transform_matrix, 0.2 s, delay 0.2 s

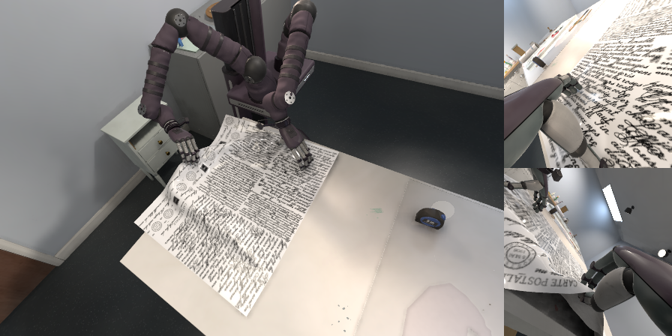R 42 -671 976, 50 -43 -75, 83 0 56, 0, tips 15 37 140, 22 47 142, 5 44 142, -12 43 136, -27 45 121. L 354 -421 893, 2 -1 -100, -90 43 -2, 114, tips 15 48 120, 21 -133 123, 4 -133 123, -12 -134 119, -31 -134 100. Camera 664 -994 1754, -40 42 -81, 83 54 -13
right matrix: 0.234 0.831 0.504 0.042 0.905 0.004 -0.426 -0.671 -0.356 0.556 -0.751 0.976; gripper: 0.000; thumb: 0.015 0.037 0.140; index: 0.022 0.047 0.142; middle: 0.005 0.044 0.142; ring: -0.012 0.043 0.136; little: -0.027 0.045 0.121
left matrix: -0.426 -0.904 0.018 0.354 -0.905 0.426 -0.007 -0.421 -0.002 -0.019 -1.000 0.893; gripper: 0.114; thumb: 0.015 0.048 0.120; index: 0.021 -0.133 0.123; middle: 0.004 -0.133 0.123; ring: -0.012 -0.134 0.119; little: -0.031 -0.134 0.100

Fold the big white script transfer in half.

right matrix: 0.144 0.940 0.309 0.065 0.904 0.003 -0.428 -0.671 -0.403 0.341 -0.849 0.998; thumb: 0.017 0.059 0.132; index: 0.020 0.035 0.136; middle: 0.004 0.037 0.138
left matrix: -0.425 -0.905 0.015 0.353 -0.905 0.425 -0.006 -0.420 -0.001 -0.016 -1.000 0.890; thumb: 0.015 0.046 0.122; middle: 0.005 -0.131 0.125; ring: -0.012 -0.134 0.118
